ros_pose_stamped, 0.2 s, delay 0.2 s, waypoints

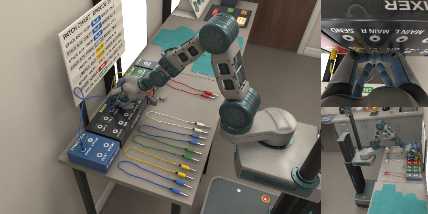R 696 36 944, 75 -2 -67, 47 72 51, 23, tips 0 -20 157, 20 0 158, 0 22 158, -22 0 158. Base. Camera 215 845 1758, 24 -69 -68, -94 -35 2
pose: {position: {x: 0.6959, y: 0.0358, z: 0.9439}, orientation: {x: 0.346, y: 0.844, z: 0.142, w: 0.383}}
gripper: {position: 0.0230}
thumb: {thumb_x: 0.0000, thumb_y: -0.0204, thumb_z: 0.1573}
index: {index_x: 0.0203, index_y: 0.0000, index_z: 0.1575}
middle: {middle_x: 0.0000, middle_y: 0.0217, middle_z: 0.1577}
ring: {ring_x: -0.0220, ring_y: 0.0000, ring_z: 0.1578}
base: {forward: 0.0000, left: 0.0000, turn_left: 0.000}

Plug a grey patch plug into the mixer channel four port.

pose: {position: {x: 0.6956, y: 0.0357, z: 0.9438}, orientation: {x: 0.346, y: 0.846, z: 0.142, w: 0.381}}
gripper: {position: 0.0123}
thumb: {thumb_x: 0.0000, thumb_y: -0.0155, thumb_z: 0.1573}
index: {index_x: 0.0152, index_y: 0.0000, index_z: 0.1575}
middle: {middle_x: 0.0000, middle_y: 0.0164, middle_z: 0.1578}
ring: {ring_x: -0.0159, ring_y: 0.0000, ring_z: 0.1579}
base: {forward: 0.0002, left: 0.0000, turn_left: 0.000}
